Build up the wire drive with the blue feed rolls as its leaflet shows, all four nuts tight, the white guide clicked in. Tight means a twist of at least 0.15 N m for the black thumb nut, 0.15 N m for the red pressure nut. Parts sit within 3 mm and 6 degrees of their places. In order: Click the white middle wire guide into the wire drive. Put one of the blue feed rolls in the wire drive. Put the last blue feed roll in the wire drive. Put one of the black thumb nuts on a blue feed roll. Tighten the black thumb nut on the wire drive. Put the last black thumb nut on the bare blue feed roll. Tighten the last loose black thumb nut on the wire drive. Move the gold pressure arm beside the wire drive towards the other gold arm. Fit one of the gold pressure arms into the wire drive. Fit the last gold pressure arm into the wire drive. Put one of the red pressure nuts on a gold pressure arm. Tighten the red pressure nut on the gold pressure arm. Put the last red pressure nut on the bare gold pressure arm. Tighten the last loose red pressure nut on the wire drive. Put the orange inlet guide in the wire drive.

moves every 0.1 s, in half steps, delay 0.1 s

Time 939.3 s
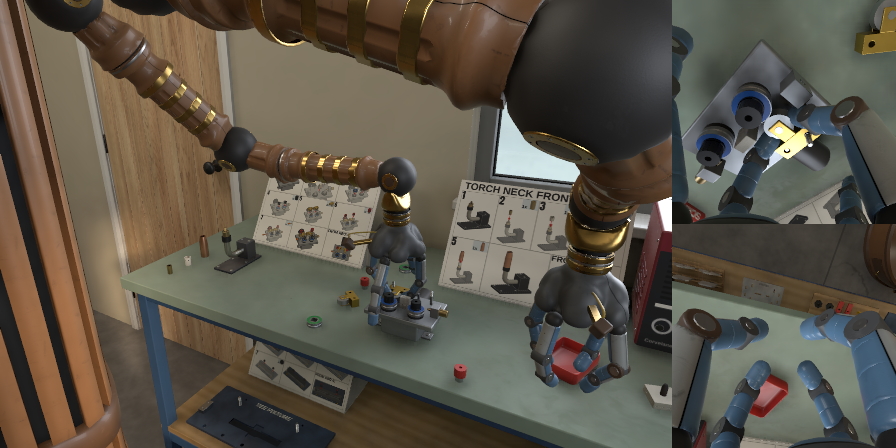C520 R589618404500600500451500587050t500465679i535500679m500535678r465500679e537502326 L530630488503600504414500551020t500520678i616500677m499480678r378500675e434554531

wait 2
Lt500481489m502529482r494500497
L494498499t500493496m501512494r498500499
Lt500501500m500499500r501500500
Lt500501500r503500502
Lt500501500m500499500
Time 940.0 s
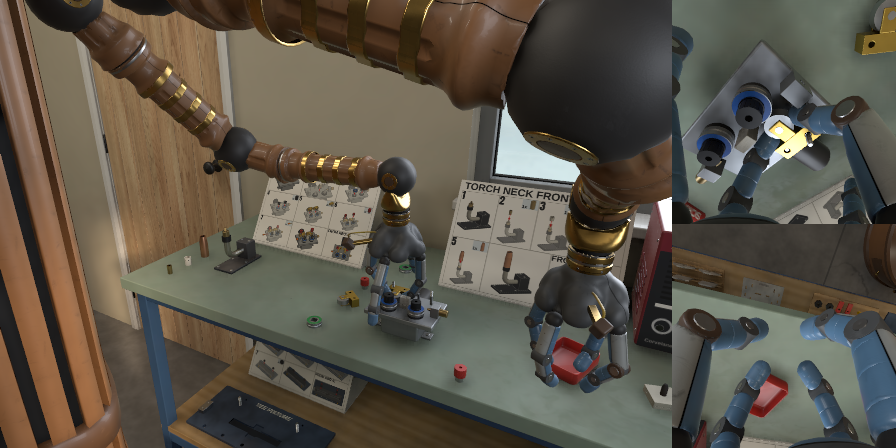C520 R589618404500600500451500587050t500465679i535500679m500535678r465500679e537502326 L530630488503600504414500552023t500521678i616500677m499478679r376500674e434554531

Lt500502499m500499499
Lt500505500i509500496m501495500r494500496
Lt500513500i517500491m502488499r486500491
Lt500511501i517500490m502487500r489500492
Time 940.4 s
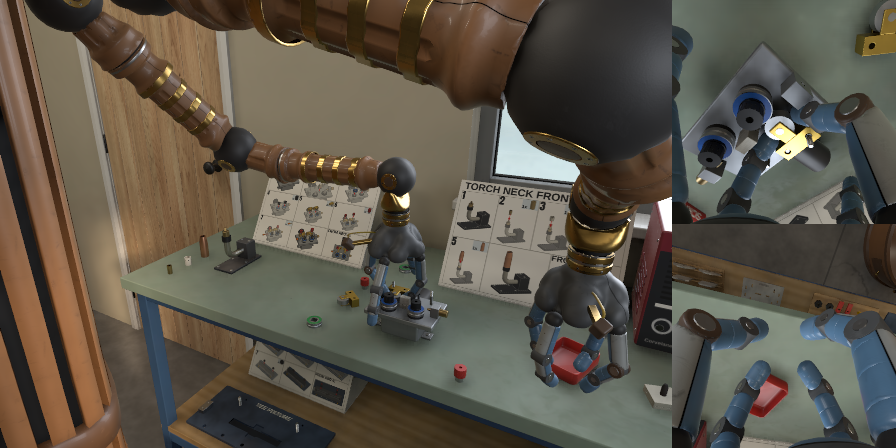C520 R589618404500600500451500587050t500465679i535500679m500535678r465500679e537502326 L530631488503600504414500552029t500524678i617500676m499476679r377500675e434554531

Li516500489m501492500r485500489
Li514500490m500498501
Li511500492
L498498502i507500494
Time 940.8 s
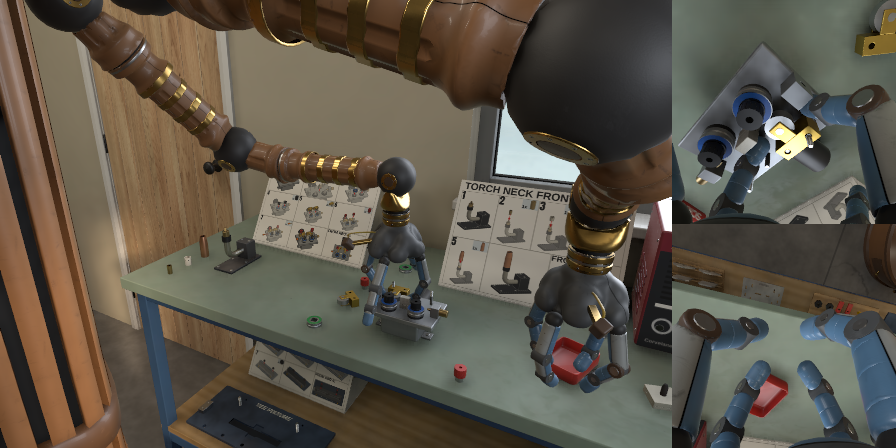C520 R589618404500600500451500587050t500465679i535500679m500535678r465500679e537502326 L530630488503600504414500552050t500535679i639500663m500465679r364500666e434554531

Lr495500496
L496494501r495500496
L496480499r495500496
L496464501m500501500r496500496
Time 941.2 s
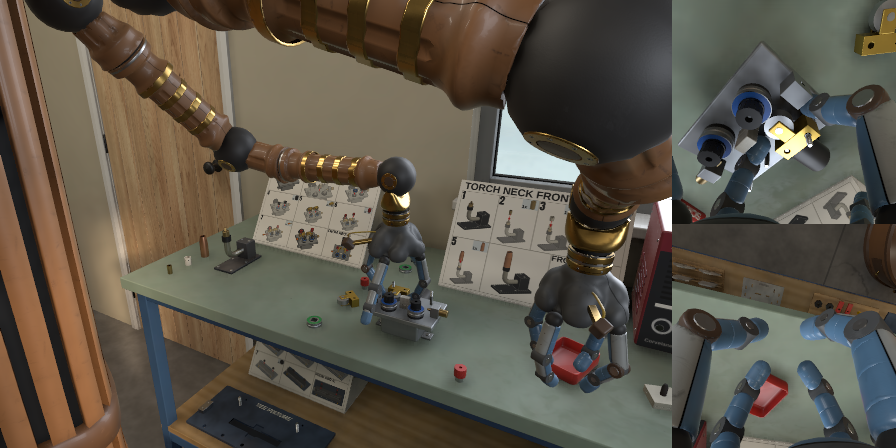C520 R589618404500600500451500587050t500465679i535500679m500535678r465500679e537502326 L530630488503600504414500552050t500535679i645500658m500465679r359500662e434554531

L481446512498510502500t500499500
L460436526498524502500
L435454546498540502500e455494558
L416482562497550504500e433496566
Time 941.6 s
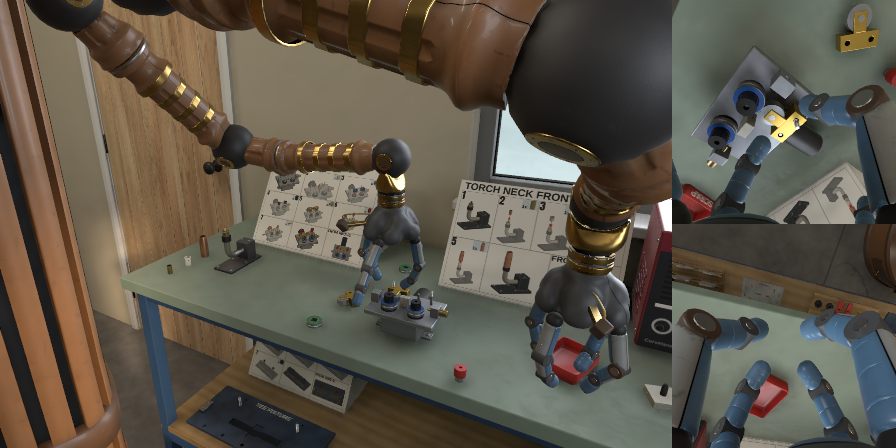C520 R589618404500600500451500587050t500465679i535500679m500535678r465500679e537502326 L526619491503600503419501559048t500534679i646500657m500466679r354500658e430553536

L412516571499554506500e424500560
L416546568499556506500e428500550
L431568555499548506500e441502537
L449576540499534506500e459502520
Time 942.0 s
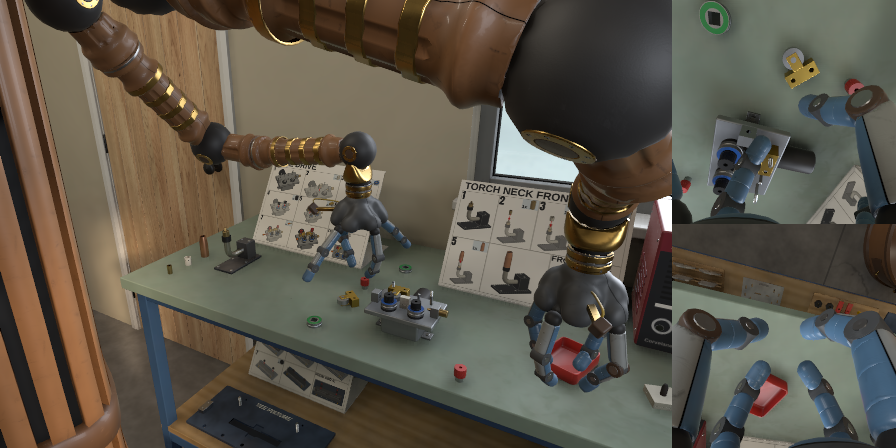C520 R588618405500600500451500587050t500465679i535500679m500535678r465500679e537502326 L508622505502600501449500586048t500534679i646500657m500466679r354500657e413554550

L469564520499520504500
L487544505
L494524499
hold
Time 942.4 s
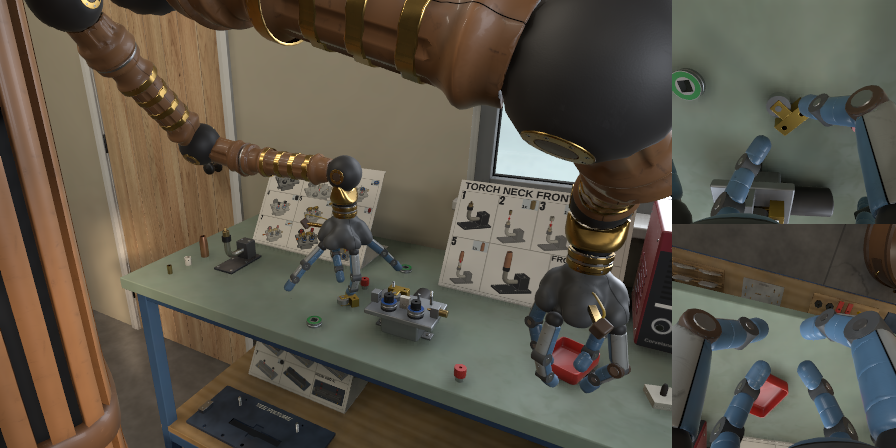C520 R589618404500600500451500587050t500465679i535500679m500535678r465500679e536502326 L501636510500600500465500594048t500534679i646500657m500466679r354500657e406555552

L496498499
hold
hold
L498510500
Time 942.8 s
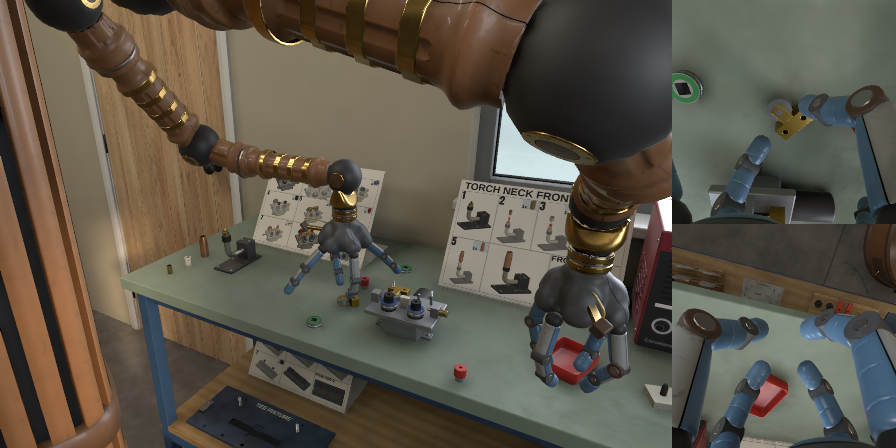C520 R589618404500600500451500587050t500465679i535500679m500535678r465500679e537502326 L501637510500600500465500594048t500534679i646500657m500466679r354500657e406555551

L498526498
L496534497
L496532501
L498520502
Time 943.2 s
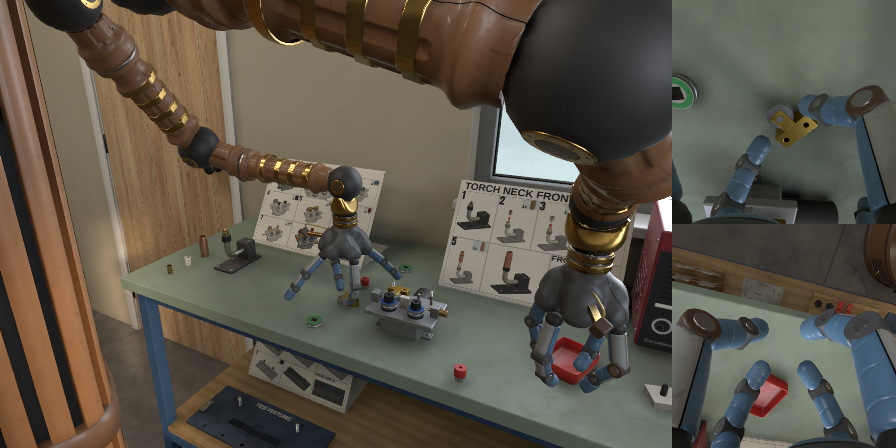C520 R589618404500600500451500587050t500465679i535500679m500535678r465500679e537502326 L501642510500600500465500594048t500534679i646500657m500466679r354500657e406557550

hold
hold
Lt500498500m500502500
Lt500495500m500505500
Lt500495500m500505500
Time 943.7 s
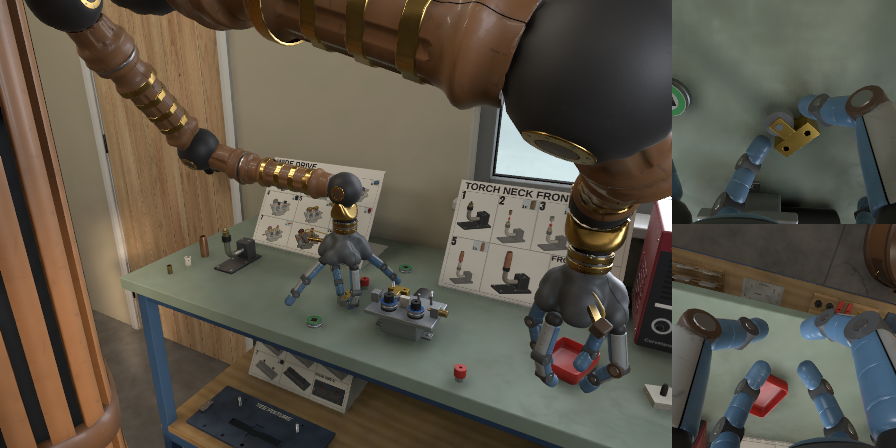C520 R589618404500600500451500587050t500465679i535500679m500535678r465500679e537502326 L501644510500600500465500594047t500533679i646500657m500467679r354500657e406557549

Lt500495500m500506500
Lt500495500m500506500
Lt500495500m500506500
Lt500495500m500506500
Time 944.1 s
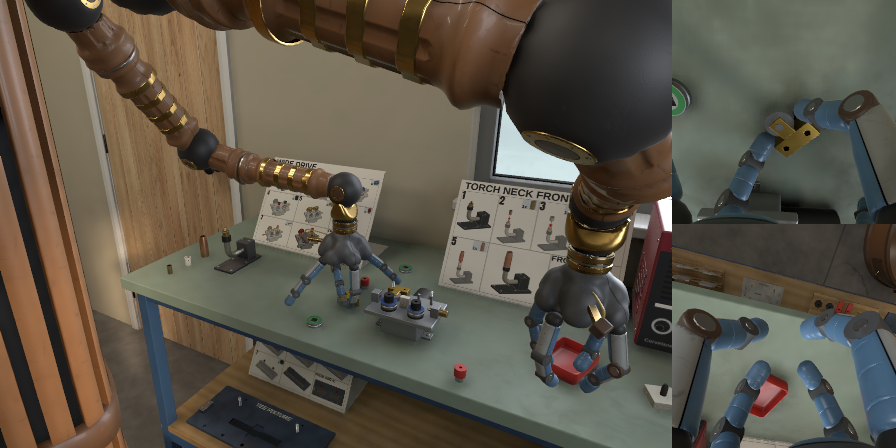C520 R589618404500600500451500587050t500465679i535500679m500535678r465500679e537502326 L501644510500600500465500594034t500527679i646500657m500473679r354500657e406557549

Lt500495500m500506500
Lt500495500m500506500
Lt500497498m500506497
Lt500488492i496500504m499520488r505500505
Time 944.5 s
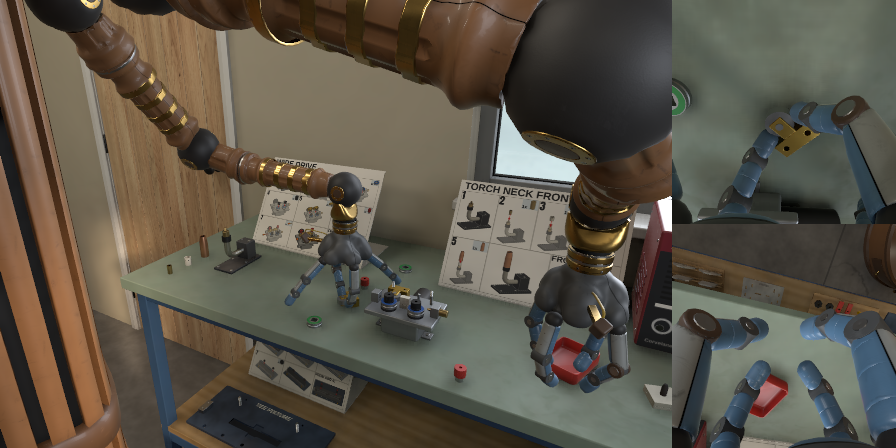C520 R589618404500600500451500587050t500465679i535500679m500535678r465500679e537502326 L501644510500600500465500594025t500522680i646500657m500478680r354500657e406557549

Lt500479486i493500506m500532478r508500506
Li492500506m500529481r508500506
Lt500486493i492500506m500520488r508500506
Lt500490495i492500506m500516491r508500506
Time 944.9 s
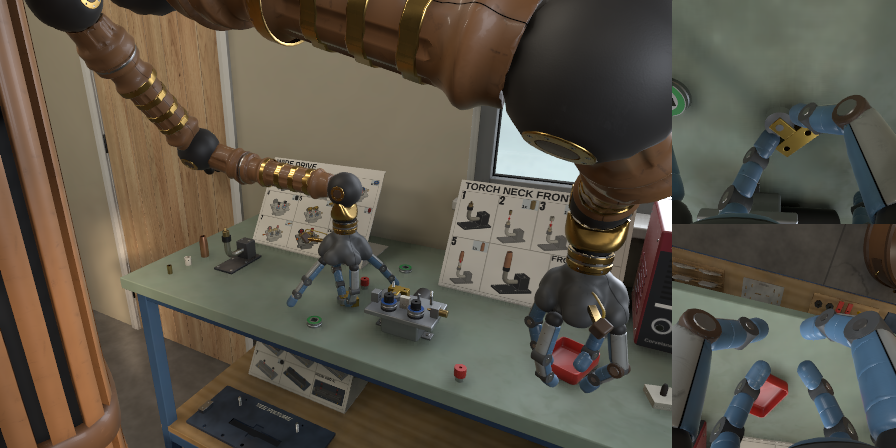C520 R589618404500600500451500587050t500465679i535500679m500535678r465500679e537502326 L501645510500600500465500594021t500521678i639500663m500480678r361500663e406557549

Li492500505r508500505
Lt500489494i492500505r508500505
Li492500505r508500505
Li492500505r508500505
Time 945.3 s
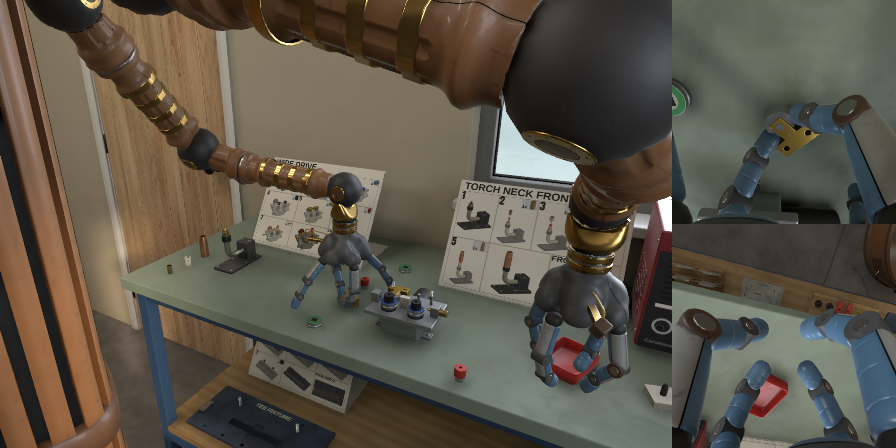C520 R589618404500600500451500587050t500465679i535500679m500535678r465500679e537502326 L501644510500600500465500594022t500522678i630500669m500480679r371500670e406557549

Li491500505r509500505
Li491500504r508500504
hold
Li496500502r504500502
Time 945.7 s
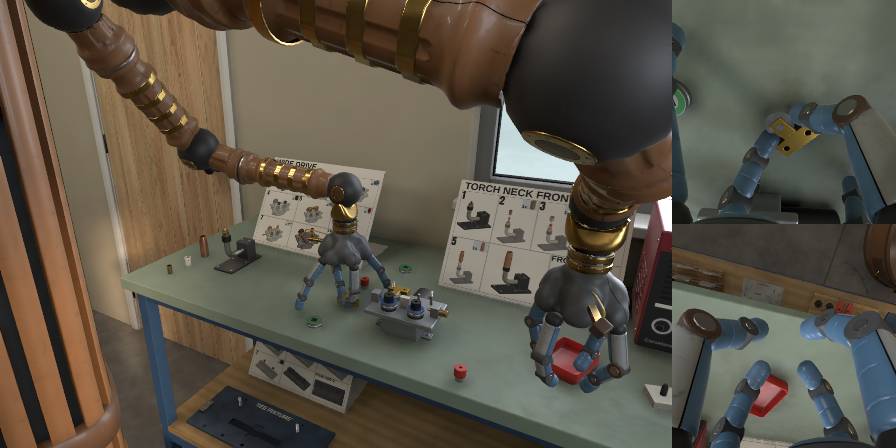C520 R589618404500600500451500587050t500465679i535500679m500535678r465500679e537502326 L501644510500600500465500594022t500522678i620500675m500480679r380500675e406557549

hold
hold
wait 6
L496480499
L500458498
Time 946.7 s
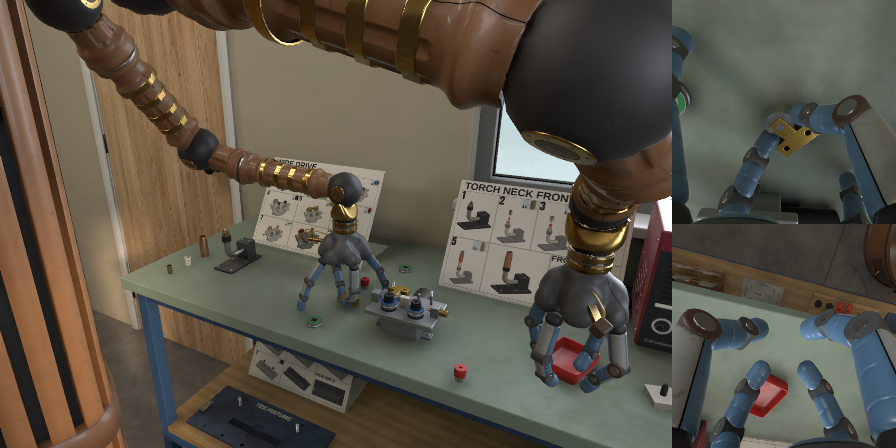C520 R589618404500600500451500587050t500465679i535500679m500535678r465500679e537502326 L501644510500600500465500594022t500522678i616500677m500480679r384500677e406557549

L516430493500488500500
L532410484498476500500t500487493m500518490
L551406472498468500500t500485491m500521487e562480488
L568414459500462500500t500482490m500525485e583476476
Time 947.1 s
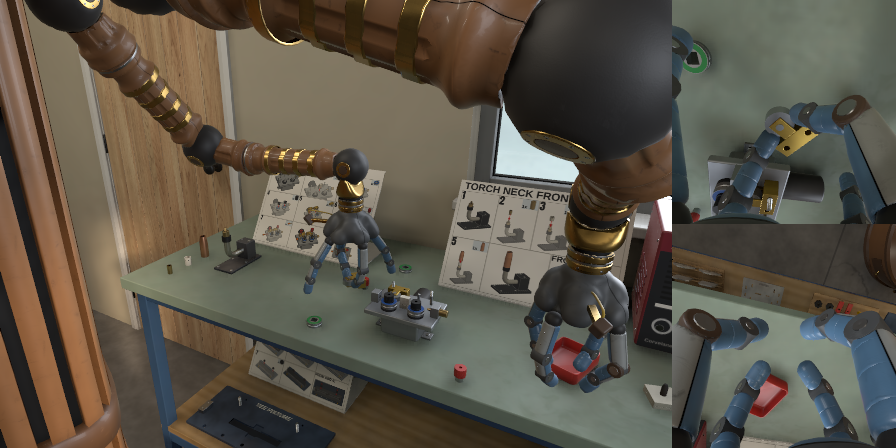C520 R588618404500600500451500587050t500465679i535500679m500535678r465500679e537502326 L507628507501600499453501588022t500522678i616500677m500480679r384500677e409555550

L583428446500458500500t500480489m500528482e598474461
L591442437500458500500t500478487m500531479e605472448
L594464432500460500500t500476485m500534476e605468438
L593486427500462498500e601468429
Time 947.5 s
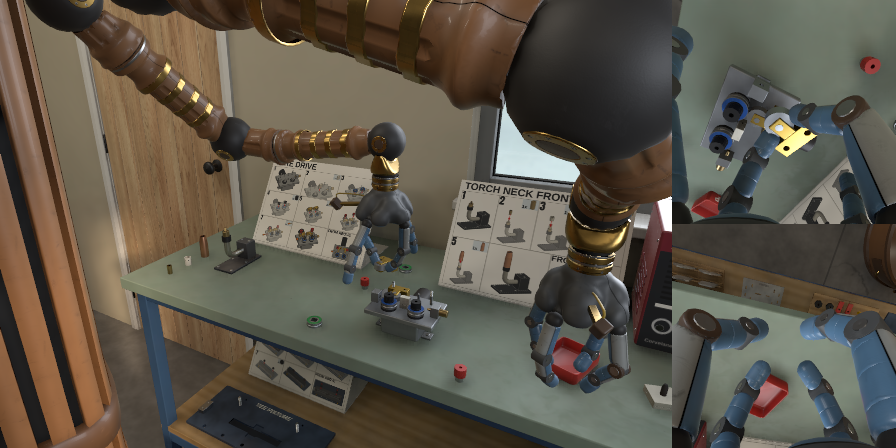C520 R589618404500600500451500587050t500465679i535500679m500535678r465500679e537502326 L523614497500600499431500572021t500521678i616500677m501480678r384500677e429550542

L586502432501466496500e587470426
L571514441501472496500e572474431
L542526464501484496500
L513532486501494496500
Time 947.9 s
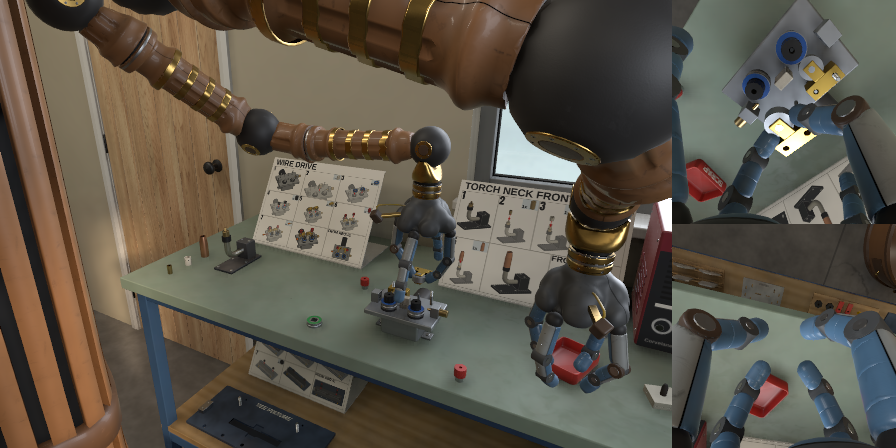C520 R589618404500600500451500587050t500465679i535500679m500535678r465500679e537501326 L544615480499600500414499550021t500520678i616500677m501480678r384500677e449543526

L500520502
hold
hold
hold
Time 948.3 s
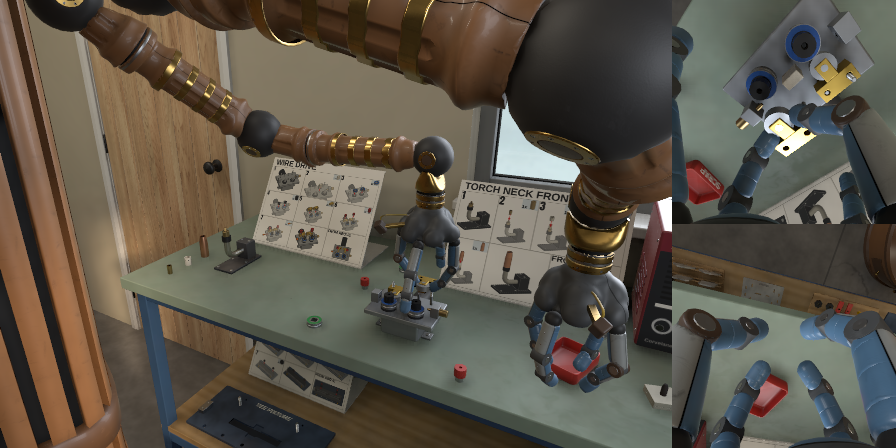C520 R588618405500600500451500587050t500465679i535500679m500535678r465500679e537501326 L545619480500600500413500549020t500520678i616500677m501480678r384500677e450543523

hold
L496500499505498497500
L494504501508498493500
L494506501507500495500
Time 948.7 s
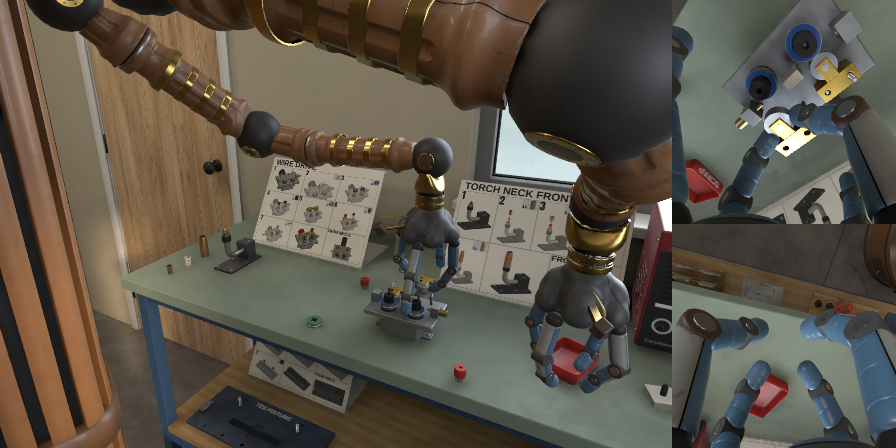C520 R589618404500600500451500587050t500465679i535500679m500535678r465500679e537501326 L545620480502600502412500548020t500520678i616500677m501480678r384500677e450544523

L494508501
L496510501
L496510501
L498496500
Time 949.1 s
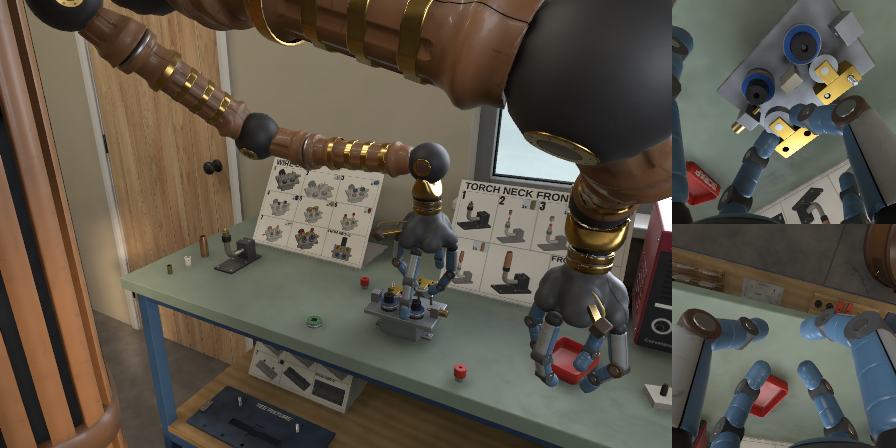C520 R588618404500600500451500587050t500465679i535500679m500535678r465500679e537501326 L545621480503600505412500548020t500520678i616500677m501481678r384500677e449545523

L498494502
hold
hold
hold
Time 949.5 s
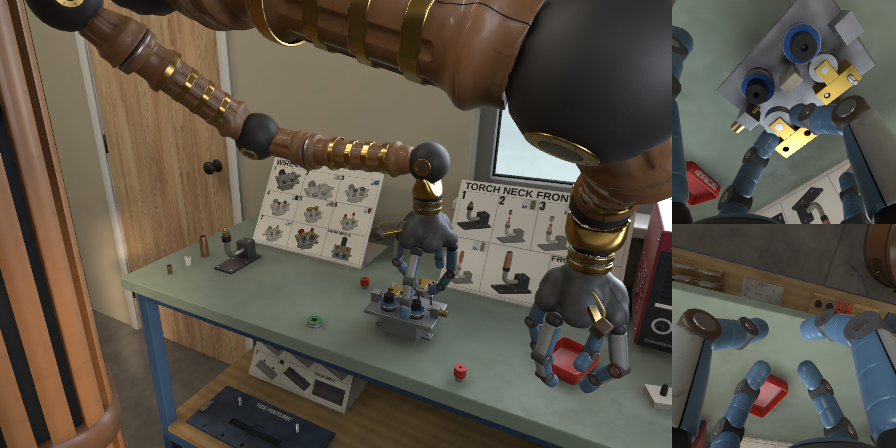C520 R589618404500600500451500587050t500465679i535500679m500535678r465500679e537502326 L545621480503600505412500548020t500521678i616500677m501481678r384500677e449545523

L496498499m499533478
hold
L496496501
L496492501
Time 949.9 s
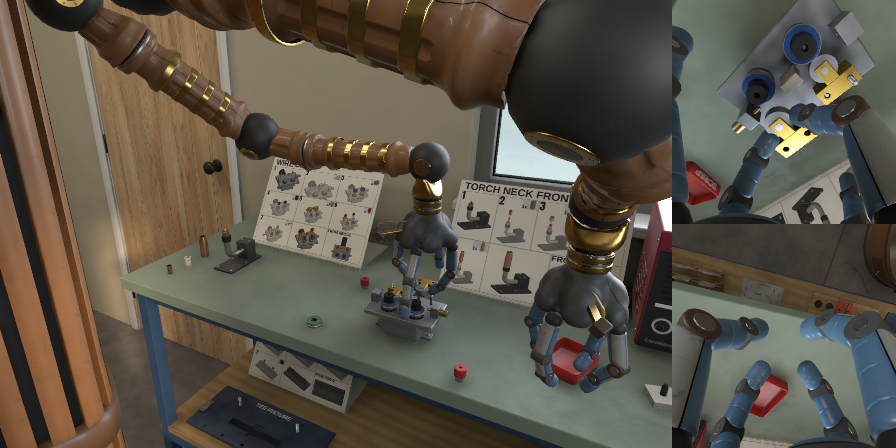C520 R589618404500600500451500587050t500465679i535500679m500535678r465500679e537501326 L545621480503600505412500548020t500520678i616500677m500481678r384500677e449545523

L497492504497498504500
L497496505494498507500
L497502504494498507500
L498506502
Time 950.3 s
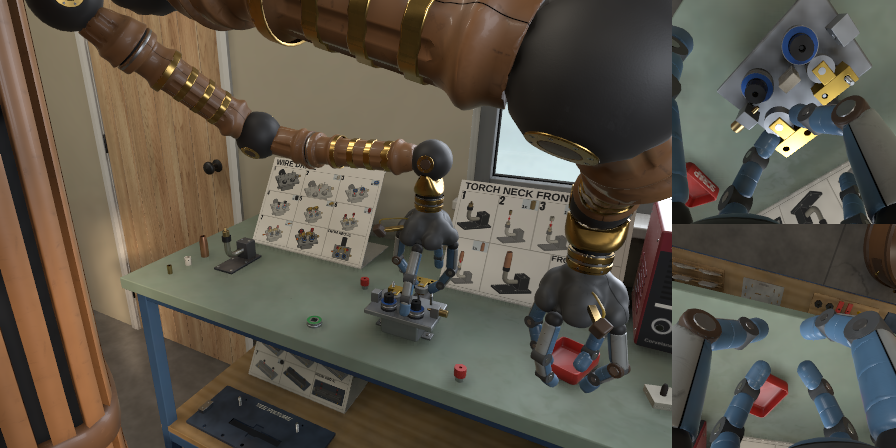C520 R589618404500600500451500587050t500465679i535500679m500535678r465500679e537501326 L545621481500600503412499548020t500520678i616500677m500481678r384500677e450544523

L496506499
L496508499
L496508501
L496508501
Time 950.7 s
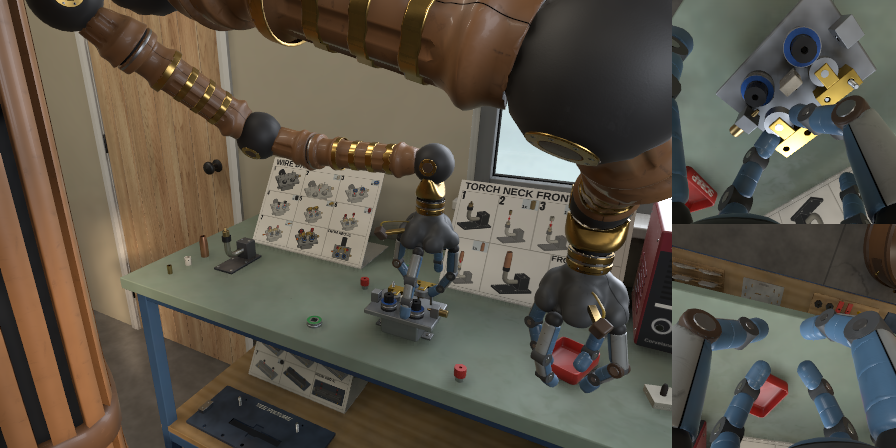C520 R589618404500600500451500587050t500465679i535500679m500535678r465500679e537501326 L545623481498600501412498547020t500520678i616500677m500481678r384500677e450544522

L496510501
L496510501
L496508501
L496510501
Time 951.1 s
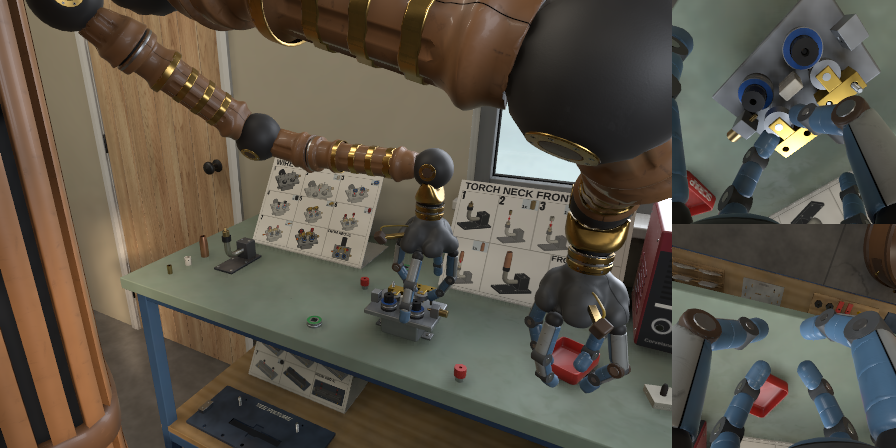C520 R589618404500600500451500587050t500465679i535500679m500535678r465500679e537501326 L545625481498600501412498547020t500520678i616500677m501481678r384500677e450545521

L496510501
L496508501
L496508501
L496508501
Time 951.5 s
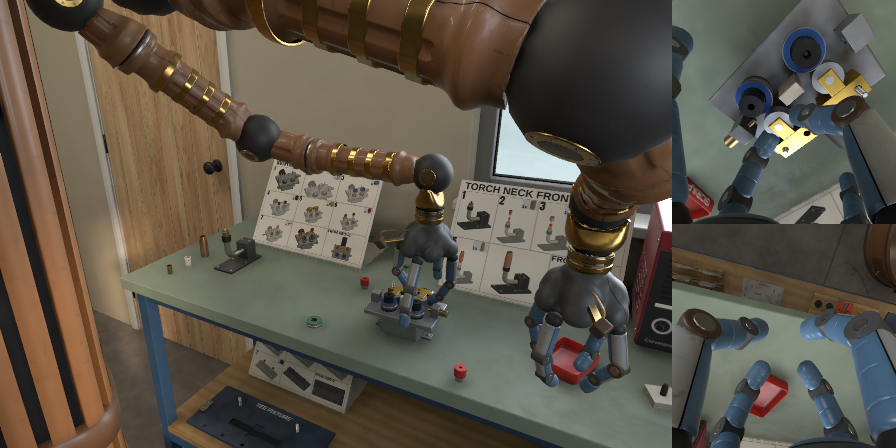C520 R589618404500600500451500587050t500465679i535500679m500535678r465500679e537501326 L545628481499600501412498547020t500520678i616500677m501480678r384500677e450546521

L496508501
L496508501
L496508501
L496506501
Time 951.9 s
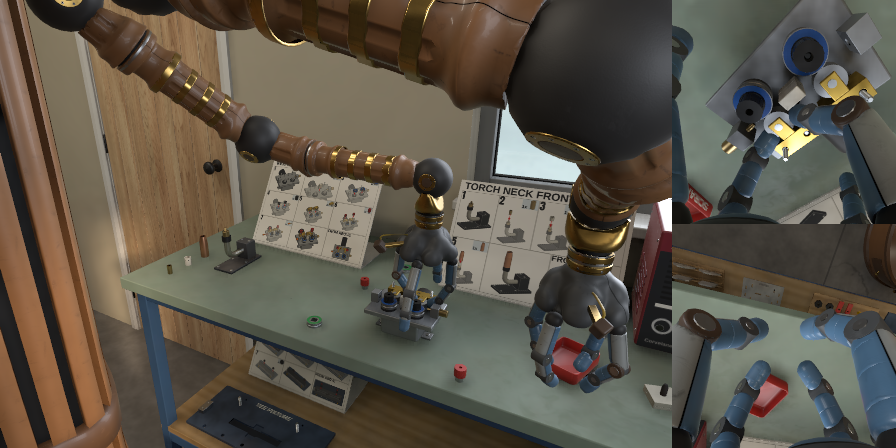C520 R589618404500600500451500587050t500465679i535500679m500535678r465500679e537501326 L545630481499600501412498547020t500520678i616500677m501480678r384500677e450546520

L496498501
hold
hold
hold
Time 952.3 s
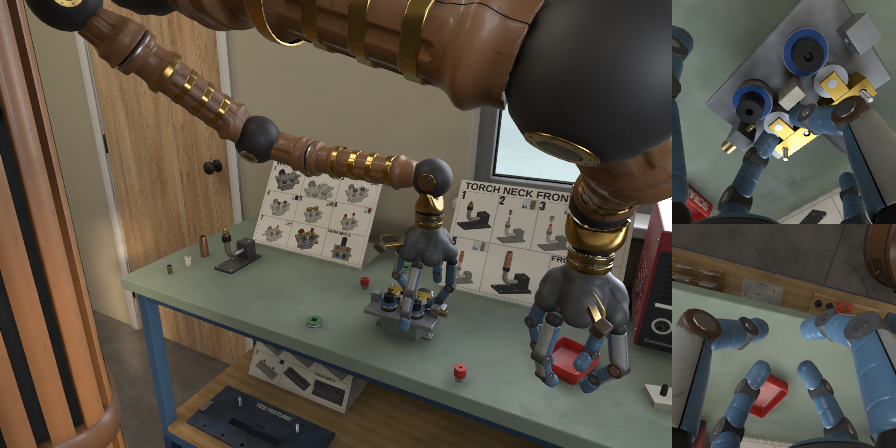C520 R589618404500600500451500587050t500465679i535500679m500535678r465500679e537502326 L545630481499600501412498547020t500520678i616500677m501480678r384500677e450546520

L496498501
hold
Lt500486492m499519489
Lt500499499m500502499
Lt500501500m500499500
Lt500501500m500499500
Lt500502500m500499500
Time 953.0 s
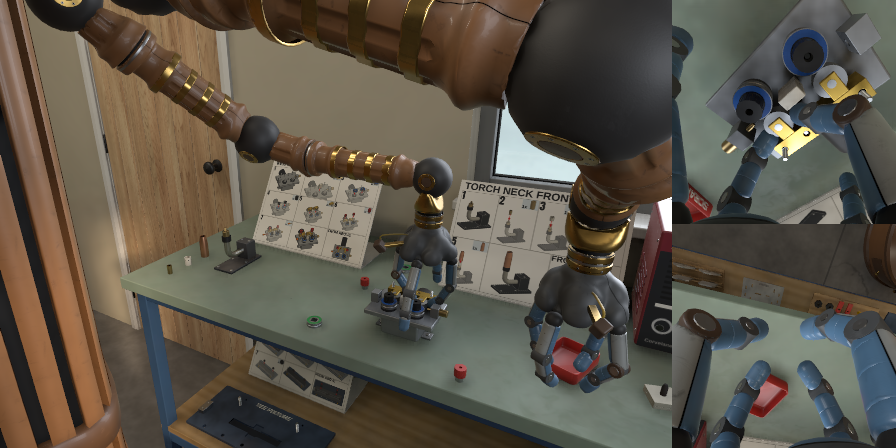C520 R589618404500600500451500587050t500465679i535500679m500535678r465500679e537501326 L544630481499600501412498547024t500522678i616500677m501478679r384500677e449546520

Lt500502500m500498500
Lt500509500i511500494m499491500r489500494
Lt500515500i519500489m499485500r483500491
Lt500512501i520500488m498484500r480500488
Lt500504500i518500488m499491500r484500489
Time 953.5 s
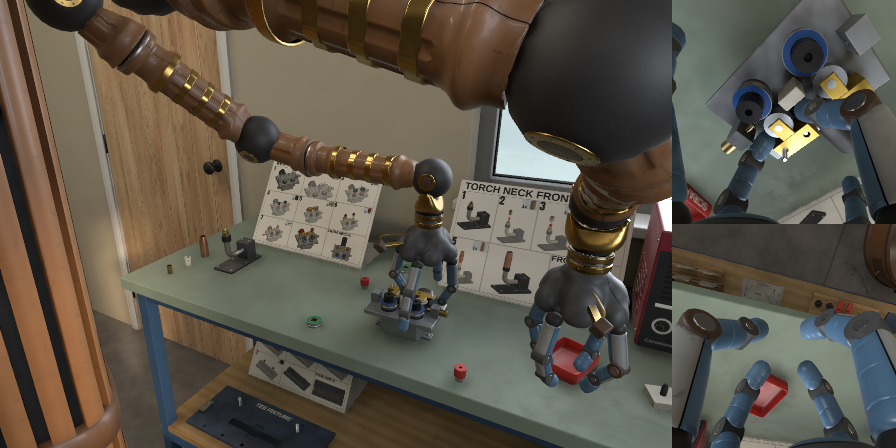C520 R589618404500600500451500587050t500465679i535500679m500535678r465500679e537502326 L544630481498600501412498547041t500531678i625500672m501471678r375500673e449546520

Lt500499501i513500491m500499501r487500490
Lr491500492
Li504500496m500503500r494500495
hold
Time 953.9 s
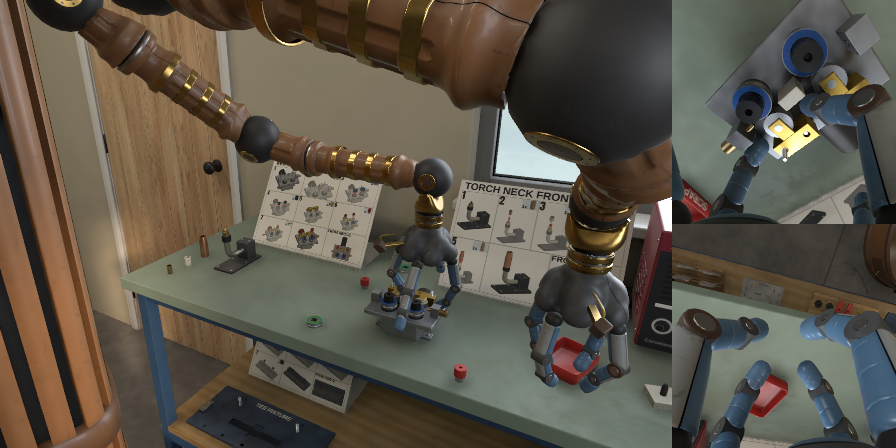C520 R589618404500600500451500587050t500465679i535500679m500535678r465500679e537501326 L544630481498600501412498547052t500535679i644500659m500463679r358500660e450546520

hold
hold
hold
Li501500500
R491496506t500505500i494500500m500496500r504500500 L496488499
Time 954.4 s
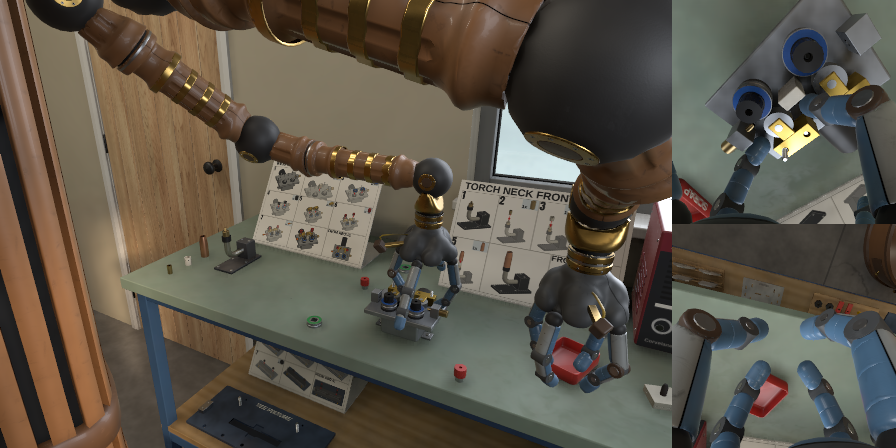C520 R589618404500600500451500587050t500465679i535500679m500535678r465500679e537501326 L544630481499600501412498547051t500535679i645500657m500465679r354500658e450546520

R480496516 L496470499
R465498531500498500500t500505500i494500500m500496500r504500500 L486452507500502500500
R449506551t500503500m500496500r504500500 L462440525500506500500
R436514564500498500500t500503499i495500498m500496499r504500499e514522531 L437440546500510500500
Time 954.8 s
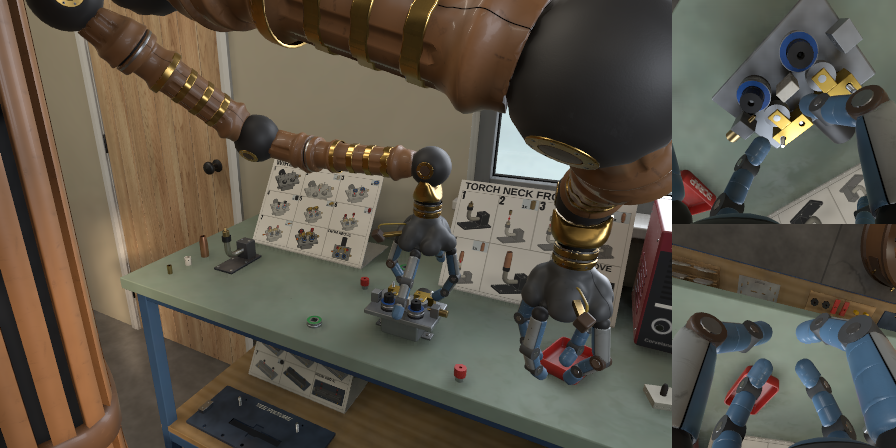C520 R584618409500600500451500587041t500470679i529500679m500531679r469500679e537502326 L543622482499600502412498548051t500535679i646500657m500465679r354500658e449546522

R427520575500496500500t500501500i499500500m500499500r501500500e516526540 L418452563498512500500
R422524580m500499500r501500500e517534546 L407466573498512502500
R419526583500498500500e516540552 L404478578500512502500e420520561
R427532575500496500500e513542554 L406486580501512504500
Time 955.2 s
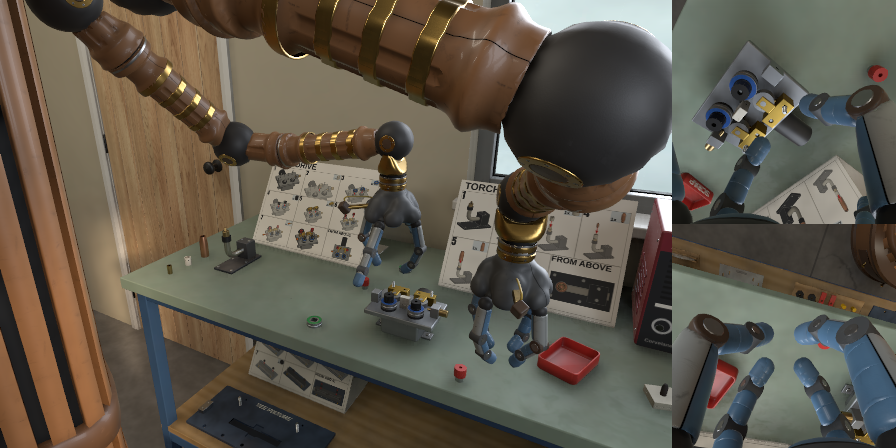C520 R567624426500600500449500586037t500472679i528500679m500529678r471500678e540508334 L525613496501600501417500556050t500535679i646500657m500465679r354500658e432552536

R441540557 L406492580501512504500
R459544539 L406496579499512504500
R480538518 L406494579499512504500e408510540
R491528504 L406494579499512504500e410492551
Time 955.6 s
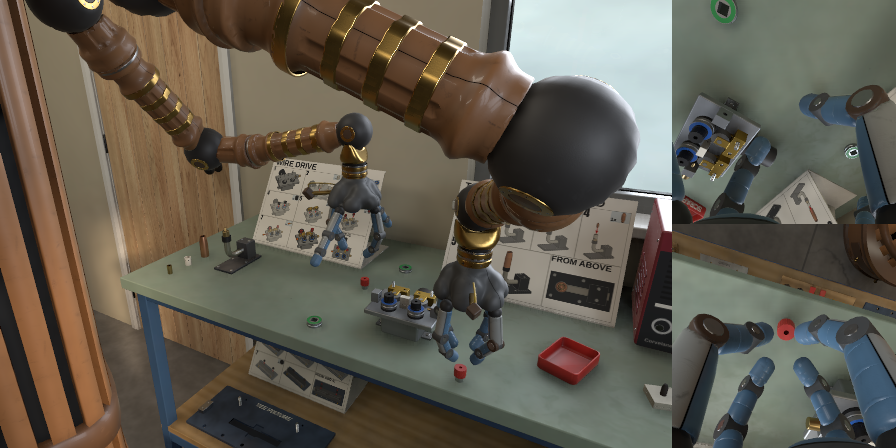C520 R557633438499600500448500585037t500472679i528500679m500528678r472500678e541517343 L505611513501600500423500563050t500535679i646500657m500465679r354500658e411557547

R498514498 L406496580502512502500e413470566
L405498582502512502500e410470559
L407500585499512504500e407478542
L407500585499512504500e405480533
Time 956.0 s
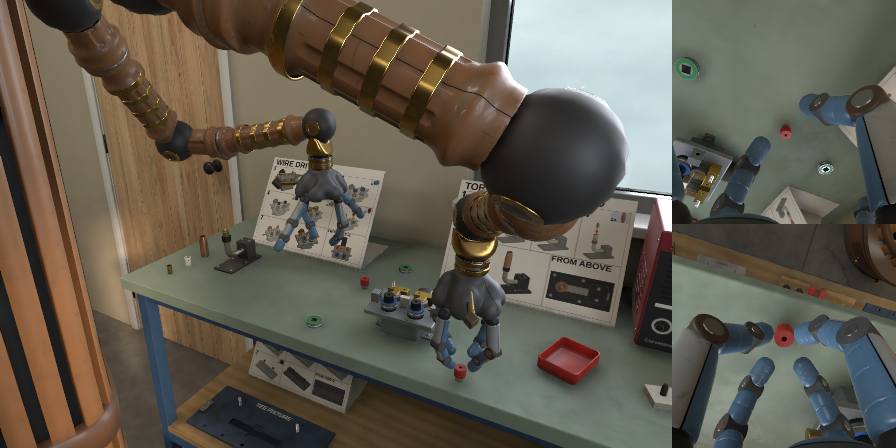C520 R557636437499600500448500585037t500472679i528500679m500528678r472500678e540519345 L485610530501600501429500570050t500535679i646500657m500465679r354500658e388554559

L405496584499512504500e402474529
L405494584500510502500e401470524
L404496586500510502500
L404498588500512502500
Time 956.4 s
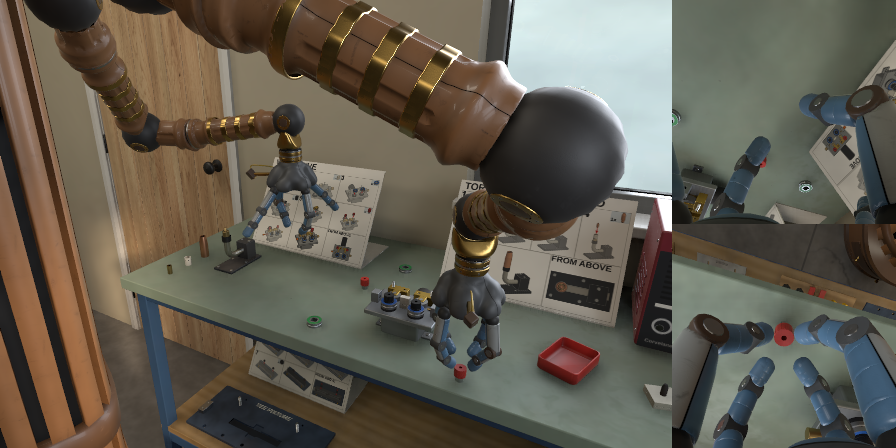C520 R557636437499600500448500585037t500472679i528500679m500528678r472500678e540519345 L465610549501600501435500576050t500535679i646500657m500465679r354500658e365548565

L404498586500512502500
L405498582500512502500
L404496578500512502500
L403496576500510502500
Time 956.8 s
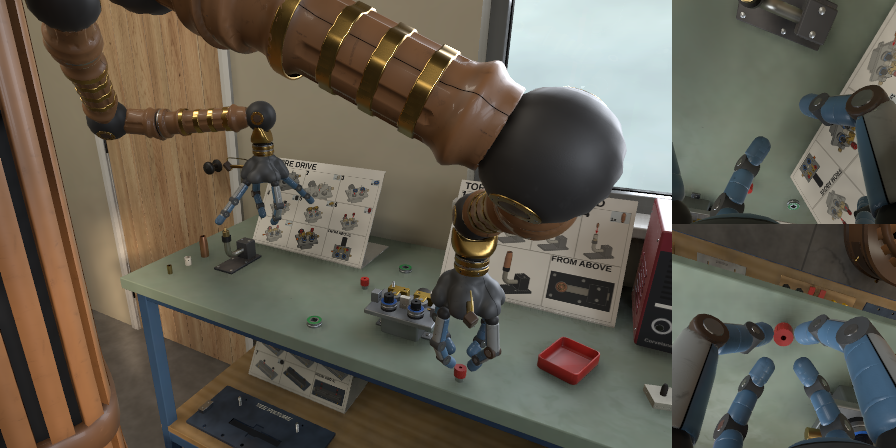C520 R556636438499600500448500585037t500472679i528500679m500528678r472500678e540519345 L444609568500600501443500582050t500535679i646500657m500465679r354500658e342540567

L406496579500510500500
L407496583500512500500
L405496582500512502500
L406496580500510502500
